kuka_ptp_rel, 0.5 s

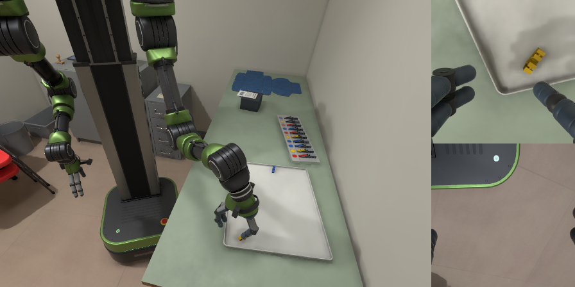R joints -4 -46 121 0 -105 -2, 117 -215 652, 15 3 -99, 98 9 15, 126, tips 0 -75 146, 12 74 147, -12 74 147. L joints 14 26 93 -13 -86 -152, 628 365 878, -2 -12 -99, 73 68 -10, 56, tips 0 38 146, 12 -34 147, -12 -35 147. Torso joints 557. Base. Camera 960 204 1476, -76 22 -62, 25 97 3

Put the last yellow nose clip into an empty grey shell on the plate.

L: PTP_REL {A1 1.51, A2 1.48, A3 -4.32, A4 2.26, A5 3.92, A6 0.17}
L: GRIP(19.6)
L: SET_thumb({thumb_x 0.0, thumb_y -14.6, thumb_z 0.1})
L: SET_index({index_x 0.0, index_y 10.5, index_z 0.1})
L: SET_middle({middle_x 0.0, middle_y 10.5, middle_z 0.1})
